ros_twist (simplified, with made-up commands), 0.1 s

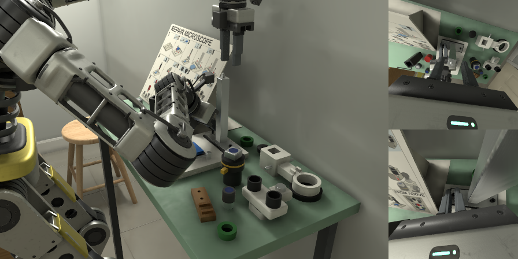R 479 -49 54, 66 27 -70, 38 -92 1, 9. L 505 -91 251, 0 0 -100, 8 -100 0, 40. Base. Camera 78 -847 484, 36 82 -44, 92 -40 -1

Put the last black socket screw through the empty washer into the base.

right_twist: {linear: {x: -0.001, y: 0.001, z: -0.020}, angular: {x: 0.00, y: 0.00, z: 0.00}}
right_gripper: {position: 0.000}
left_twist: {linear: {x: 0.000, y: 0.000, z: 0.000}, angular: {x: 0.00, y: 0.00, z: 0.00}}
left_gripper: {position: 0.040}
cmd_vel: {linear: {x: 0.000, y: 0.000}, angular: {z: 0.00}}
